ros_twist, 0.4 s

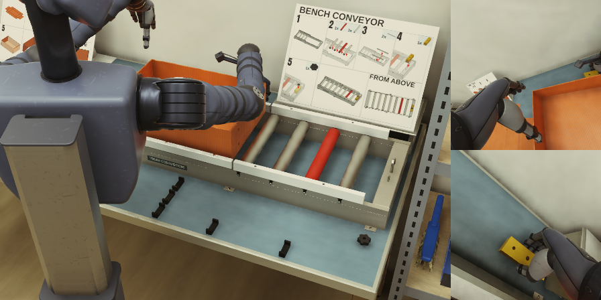R 681 -377 26, -24 9 -97, 90 -34 -26, 31, tips 16 23 124, 22 69 125, 4 69 125, -12 67 122, -27 65 109. L 587 -85 334, 0 0 -100, -100 0 0, 96, tips 15 12 123, 21 -106 124, 4 -106 125, -13 -107 122, -28 -104 102. Base. Camera -959 -361 1132, 78 3 -62, 3 -100 -2

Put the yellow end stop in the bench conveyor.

right_twist: {linear: {x: 0.002, y: 0.001, z: 0.030}, angular: {x: 0.00, y: 0.00, z: 0.00}}
right_gripper: {position: 0.016}
right_thumb: {thumb_x: 0.000, thumb_y: 0.000, thumb_z: 0.000}
right_index: {index_x: 0.000, index_y: 0.000, index_z: 0.000}
right_middle: {middle_x: 0.000, middle_y: 0.000, middle_z: 0.000}
right_ring: {ring_x: 0.000, ring_y: 0.000, ring_z: 0.000}
right_little: {little_x: 0.000, little_y: 0.000, little_z: 0.000}
left_twist: {linear: {x: 0.000, y: 0.000, z: 0.000}, angular: {x: 0.00, y: 0.00, z: 0.00}}
left_gripper: {position: 0.096}
left_thumb: {thumb_x: 0.000, thumb_y: 0.000, thumb_z: 0.000}
left_index: {index_x: 0.000, index_y: 0.000, index_z: 0.000}
left_middle: {middle_x: 0.000, middle_y: 0.000, middle_z: 0.000}
left_ring: {ring_x: 0.000, ring_y: 0.000, ring_z: 0.000}
left_little: {little_x: 0.000, little_y: 0.000, little_z: 0.000}
cmd_vel: {linear: {x: 0.000, y: 0.000}, angular: {z: 0.000}}
